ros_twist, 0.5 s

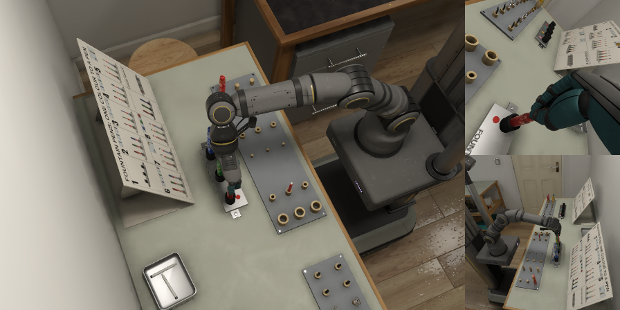R 557 42 966, 0 1 -100, 20 98 1, 0, tips 14 35 103, 18 43 103, 4 49 106. Base. Camera 776 476 2148, -19 -39 -90, -92 38 3

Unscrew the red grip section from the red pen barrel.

twist: {linear: {x: 0.004, y: 0.012, z: -0.002}, angular: {x: -0.01, y: 0.01, z: -0.60}}
gripper: {position: 0.000}
thumb: {thumb_x: 0.003, thumb_y: -0.011, thumb_z: 0.005}
index: {index_x: 0.000, index_y: 0.011, index_z: 0.006}
middle: {middle_x: -0.001, middle_y: 0.004, middle_z: 0.003}
cmd_vel: {linear: {x: 0.000, y: 0.000}, angular: {z: 0.000}}
